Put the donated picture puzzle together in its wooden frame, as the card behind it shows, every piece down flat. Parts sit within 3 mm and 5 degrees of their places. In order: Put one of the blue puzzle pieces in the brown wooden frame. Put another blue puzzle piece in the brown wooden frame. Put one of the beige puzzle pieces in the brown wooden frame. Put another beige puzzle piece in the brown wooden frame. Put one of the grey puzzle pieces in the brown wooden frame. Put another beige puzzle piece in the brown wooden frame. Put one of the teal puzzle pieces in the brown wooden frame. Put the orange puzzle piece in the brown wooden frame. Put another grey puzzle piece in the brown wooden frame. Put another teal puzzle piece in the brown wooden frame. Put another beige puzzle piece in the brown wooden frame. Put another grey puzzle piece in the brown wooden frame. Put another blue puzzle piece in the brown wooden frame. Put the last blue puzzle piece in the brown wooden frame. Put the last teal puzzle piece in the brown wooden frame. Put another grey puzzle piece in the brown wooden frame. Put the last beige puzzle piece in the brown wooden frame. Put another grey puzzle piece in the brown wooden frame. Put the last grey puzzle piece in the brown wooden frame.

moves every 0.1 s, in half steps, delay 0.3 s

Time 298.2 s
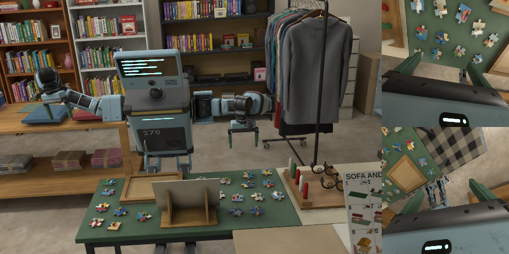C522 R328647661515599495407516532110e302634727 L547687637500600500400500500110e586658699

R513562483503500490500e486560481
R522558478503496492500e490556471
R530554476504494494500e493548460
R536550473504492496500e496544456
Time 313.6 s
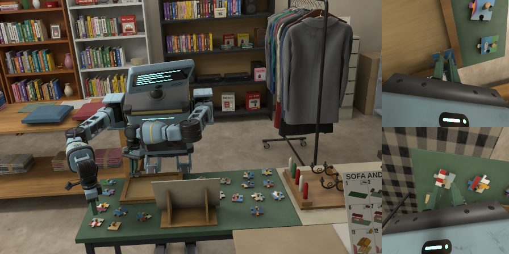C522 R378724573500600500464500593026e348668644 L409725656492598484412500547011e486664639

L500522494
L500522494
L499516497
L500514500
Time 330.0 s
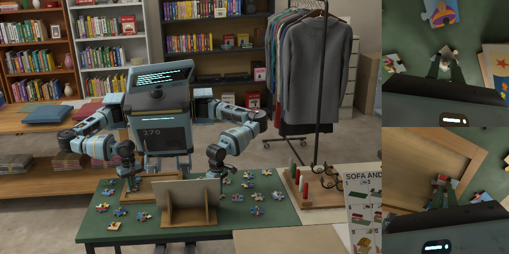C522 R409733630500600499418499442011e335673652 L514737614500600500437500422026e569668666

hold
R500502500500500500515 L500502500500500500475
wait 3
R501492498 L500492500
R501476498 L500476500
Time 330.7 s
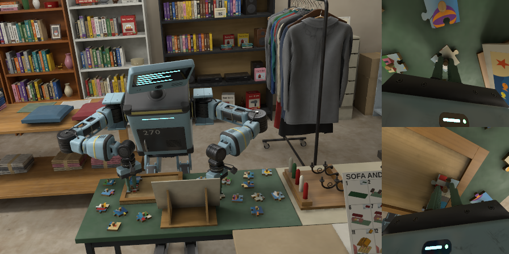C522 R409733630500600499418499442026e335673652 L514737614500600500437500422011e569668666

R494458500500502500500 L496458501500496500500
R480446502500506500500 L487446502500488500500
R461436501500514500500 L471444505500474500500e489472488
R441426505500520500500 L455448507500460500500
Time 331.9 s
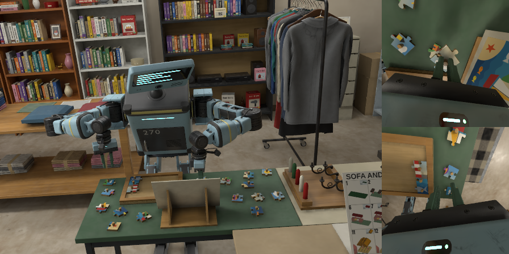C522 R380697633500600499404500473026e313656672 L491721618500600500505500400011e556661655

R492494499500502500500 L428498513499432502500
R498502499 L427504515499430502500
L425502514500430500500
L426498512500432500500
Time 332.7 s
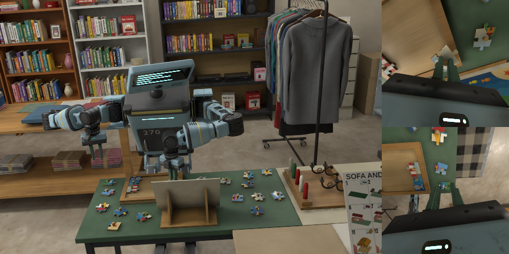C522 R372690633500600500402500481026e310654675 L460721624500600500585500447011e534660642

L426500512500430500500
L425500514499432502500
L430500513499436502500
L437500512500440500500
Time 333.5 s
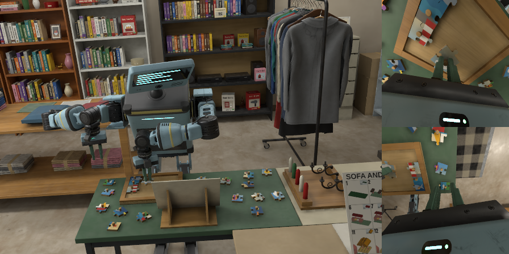C522 R372690633500600500402500481026e310654675 L427721630500600500588500548011e502660637

R500500500 L493516502
L497508501500498500500
L500502500
hold
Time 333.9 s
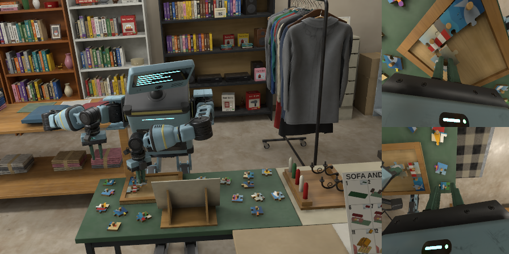C522 R372690633500600500402500481026e311655675 L422725630500600500578500562011e498661637

hold
L502510501500502500500
L502518501500506500500
L500520500
L500518500
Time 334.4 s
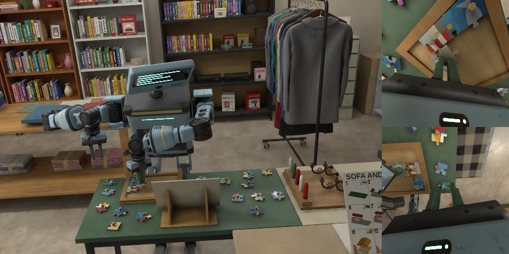C522 R372690633500600500402500481026e310655675 L422726630500600500578500563011e498662637

L500514500
L500512500
L500512500
L500512500
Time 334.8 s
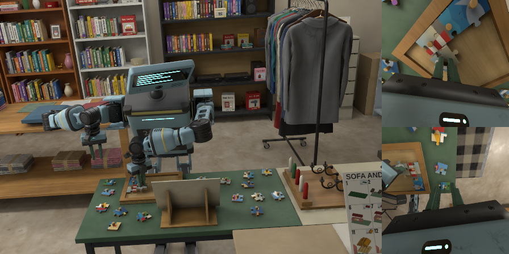C522 R372690633500600500402500481026e310655675 L422730631500600500579500561011e498664637

L500510500
L500506500
hold
L500502500
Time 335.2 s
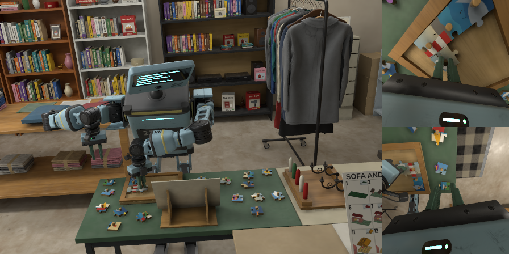C522 R372690633500600500402500481026e310655675 L422733631500600500579500561011e498665637

hold
hold
L500502500500502500515
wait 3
R502506501 L500492500
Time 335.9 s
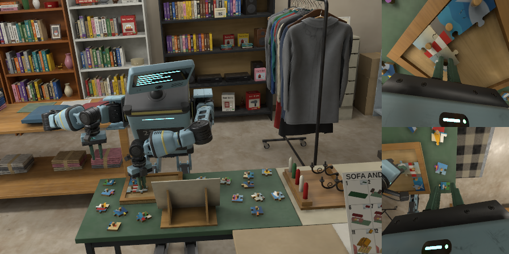C522 R372690633500600500402500481026e310655675 L422733630500600500580500560021e498666637

R502516501 L500476500
R504532499 L507458498500504500500
R506550500 L523448495500510500500
R511566500 L546456491500522500500
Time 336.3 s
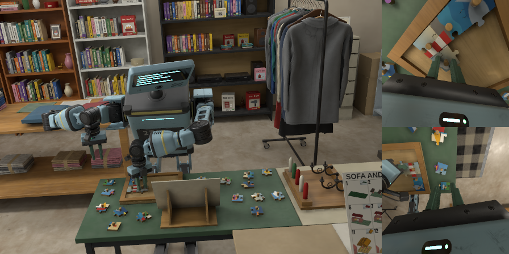C522 R373691633501600500402500481026e310655675 L422732630500600500580500560026e498664637

R513578500 L572480487500536500500
R513580500e504522495 L595496483500546500500
R513576500 L611500480500554500500
R511566500 L620500479501558498500
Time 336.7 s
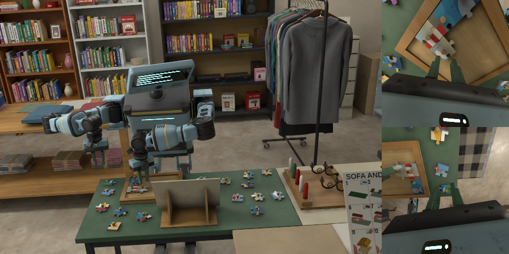C522 R374702633500600500402500481026e310661674 L429723629500600500587500550026e508660637

R506560500 L622502477501560498500
R504546499 L622500477501562498500
R503528499 L620500479501562498500
R502514501 L621500477501560498500e592498547
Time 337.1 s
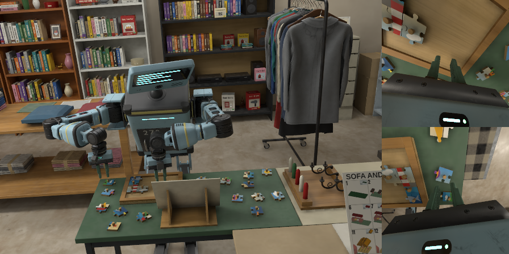C522 R377717633500600500402500481026e311665674 L450723625499600500599501517026e526660640

L621500477500560500500e591494555
L620498479500562500500
L621500477501562498500
L622502477501560498500
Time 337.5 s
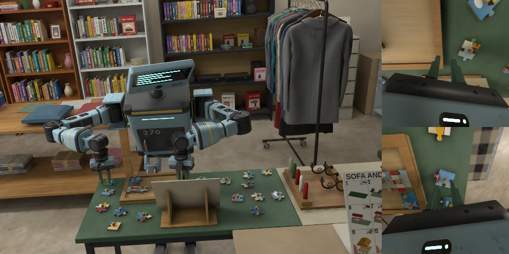C522 R377724633500600500402500481026e311668673 L480723620500600500594500466026e553660652

L622500477501560498500
L622498477498562499500
L621500477498562499500e543498553
L621500477501560498500
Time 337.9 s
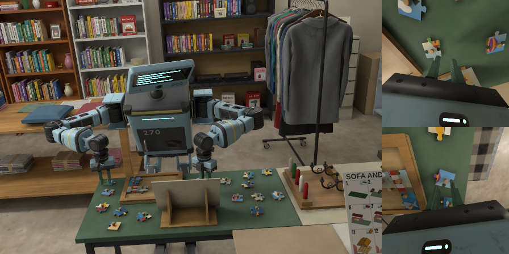C522 R377724633500600500402500481026e311668673 L507723615500600500569501428026e568661665

L621500477501562498500
L615500479501560498500
L608500481501554498500
L589502483500544500500
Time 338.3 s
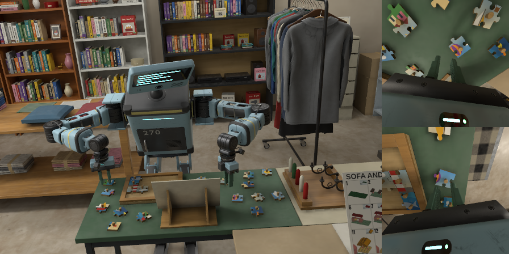C522 R377724633500600500402500481026e311668673 L533722610500600500530500405026e576662676

L568506488498534499500
L546508491499524497500
L525508494501514498500
L511506498500506500500
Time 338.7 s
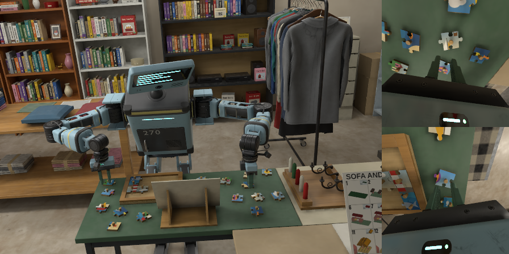C522 R377724633500600500402500481026e311668673 L555723607499600500494500400026e578663680

L504504499
hold
hold
R500518500 L498518499
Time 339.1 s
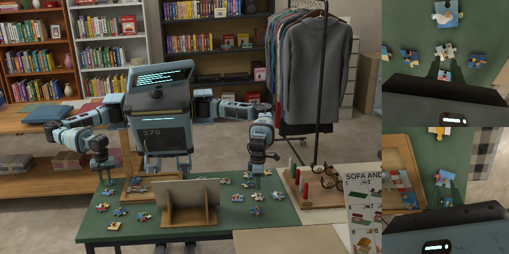C522 R377724633500600500402500481026e311668673 L560724606500600500484500401026e578663680

R500538500 L498536499e498504495
R500546500 L500544500
R500542500 L500540500
R500532500 L499534502
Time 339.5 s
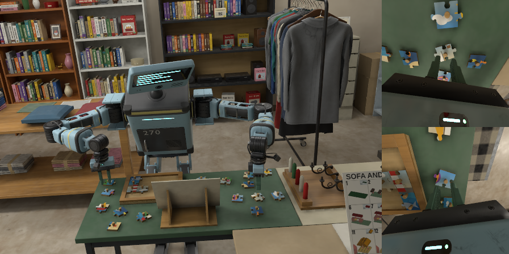C522 R377725633500600500402500481026e311668673 L560726606500600500484500401026e578664680

R500522500 L500524500
R500516500 L500516500
R500510500 L500508500
L500504500
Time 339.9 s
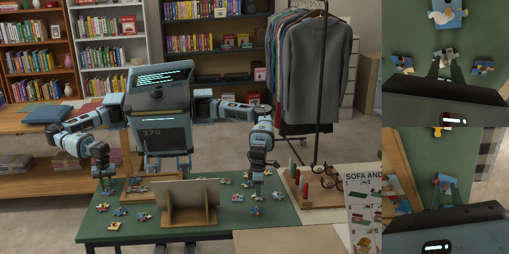C522 R377735633500600500402500481026e312673673 L560735606500600500485500401026e578666679

hold
hold
L500502500500502500474
hold
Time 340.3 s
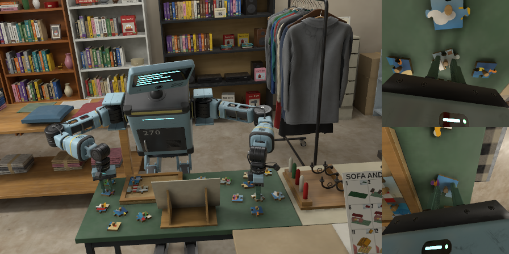C522 R377736633500600500402500481026e312673673 L560737606500600500485500401026e578666679

hold
hold
hold
hold
L500492500
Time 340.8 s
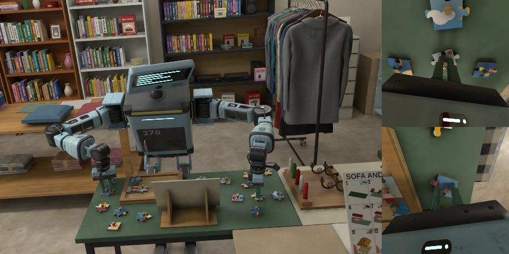C522 R377736633500600500402500481026e312673673 L560737606500600500484500401011e578667679

L500476500
L491456501500502500500
L477444505500510500500
L454444509500520500500
L428450513500532500500
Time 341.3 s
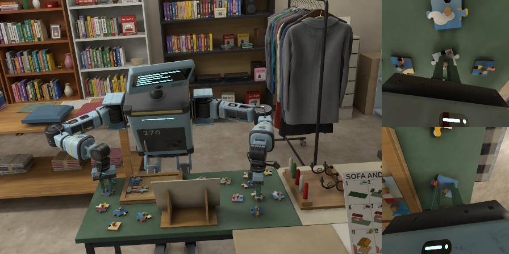C522 R377736633500600500402500481026e312673673 L559732606500600500483500401011e578665680

L403464517500542500500e491482484
Re501492498 L388484522502550501500e482486472
L381498526502554501500e477492464
L377502524500554500500
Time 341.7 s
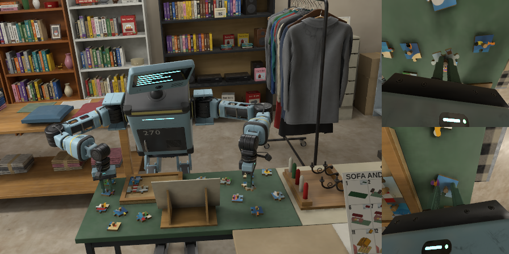C522 R377736633500600500402500481026e312673673 L544721609500600499461499408011e577662678

L377502524500554500500
L377500524502554501500
L377500524502554501500e449492442
L377500524500556500500
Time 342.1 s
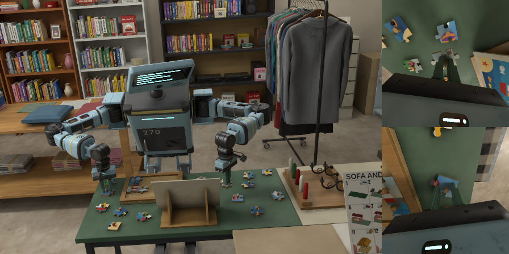C522 R377736633500600500402500481026e312672673 L518721614501600500428500431011e571661669

L377500524499556502500
L377500524501554503500
L379500525502554501500
L379500525500554500500e409496445
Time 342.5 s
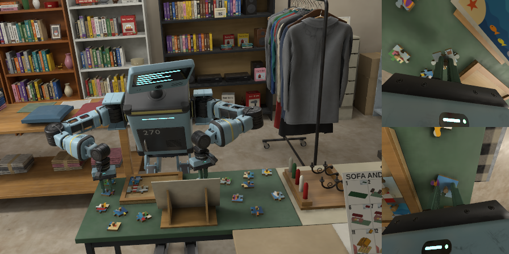C522 R377736633500600500402500481026e312672673 L491721619500600500406500466011e558660656

L377500524499554502500e403494451
L377500524500554500500e394498456
R500502500 L384500523500552500500e396500465
L395502522499548502500
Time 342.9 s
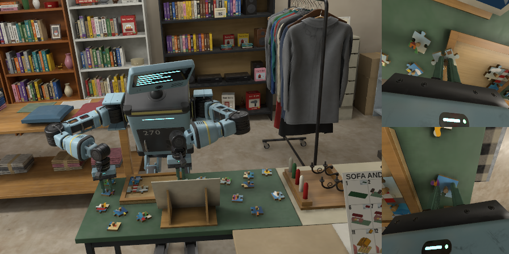C522 R377736633500600500402500481026e312672673 L464721625500600500400500507011e538660644

L413504518499540502500
L431514514500530500500
L454520509500520500500
L475522504499510502500
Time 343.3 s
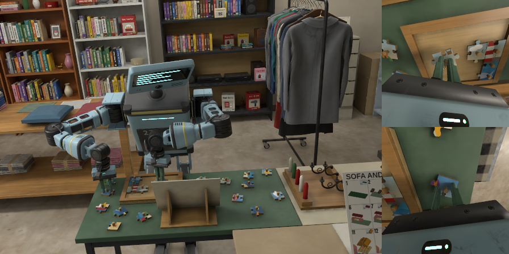C522 R377736633500600500402500481026e312672673 L441721629500600500409500542011e517660638

L489516500499504502500
L496506501500502500500
hold
hold
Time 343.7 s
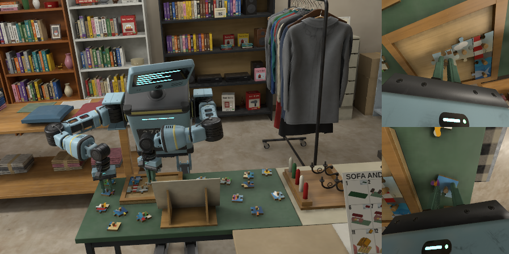C522 R377736633500600500402500481026e312672673 L435726630500600500414500551011e511663637

hold
L503510503500502500500
L505520504500506500500
L503522503
L500518500
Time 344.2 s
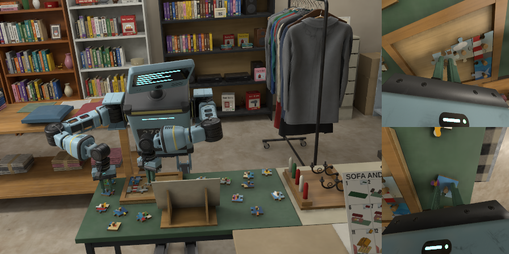C522 R377736633500600500402500481026e312672673 L435726631500600500414500552011e511663637

L500514500
L500512500
L500512500
L498512499
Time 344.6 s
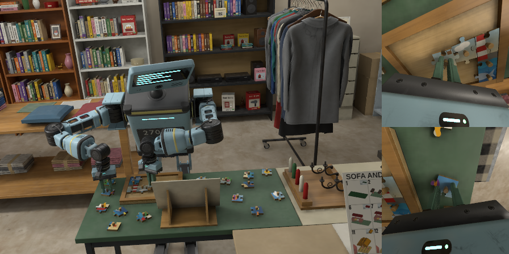C522 R377736633500600500402500481026e312672673 L435730631500600500415500553011e511666637

L498510499
L498506499
hold
hold
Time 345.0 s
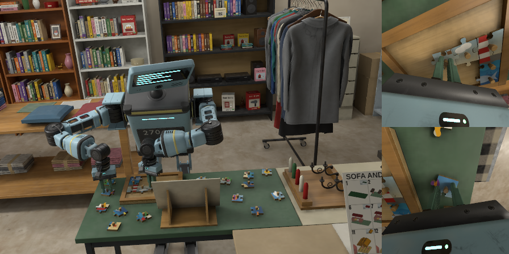C522 R377736633500600500402500481026e312672673 L435733631500600500415500553011e510667637

hold
R500502500502502501474 L500502500500500500515
hold
R500502500500500500500
hold
R500492500 L499492502
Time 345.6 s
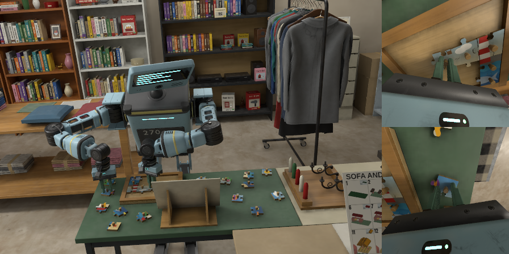C522 R377736633500600500402500482013e312672672 L435733631500600500415500553022e510667637

R500476500 L499476502
R508458496500498500500 L508458501500498500500
R522446491500494500500 L522448504500494500500
R546444484500490500500 L546456508500490500500
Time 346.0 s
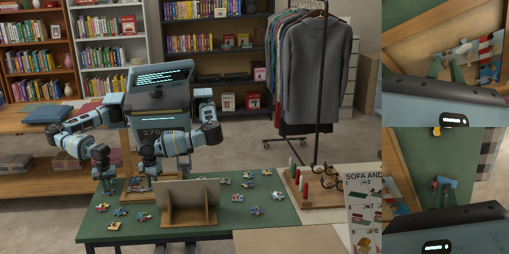C522 R377735633500600500402500481011e312671673 L435732631500600500415500553026e511666637

R573448475500484500500 L571478515500484500500e573482511
R594464467500478500500 L593496518500480500500e589486519
R609484462500474500500 L609502521500476500500
R613496463500474500500 L617500524500474500500
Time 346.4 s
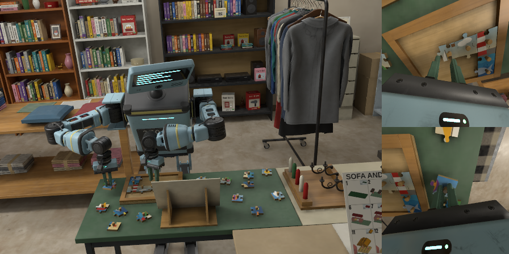C522 R384724630500600500403500476011e318668665 L442722633500600500413500549026e521661639

R606502465500474500500 L618500525502474501500
R589506470498478499500e577498455 L618500525503474499500
R567516477498484499500 L618500525501474498500e610498573
R543522486498490499500 L618498525501476498500e607496587
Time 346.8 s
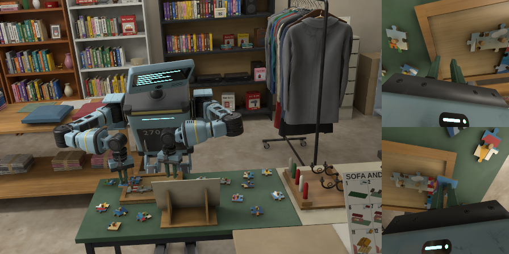C522 R407720623500600501409500458011e338667649 L466723637500600499405500532026e545660647

R524522492500494500500 L618498525500474500500e599502598
R512514496 L618500525500474500500e591504608
R504512501 L620504527503474499500e580510615
R501498498499500497500 L619498523501474498500e567510621
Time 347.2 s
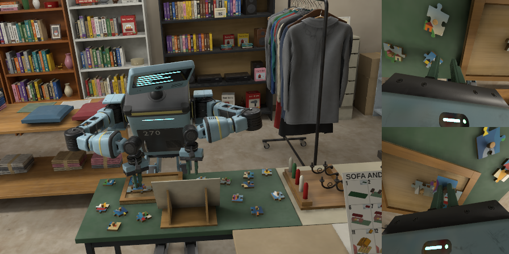C522 R421723618499600500414499448011e349668644 L491722643500600499401500513026e568660666

L618500525501474498500e557510626
R498500499500500500500 L618500525501474498500
L619500523501474498500
R500500500 L613500521500476500500
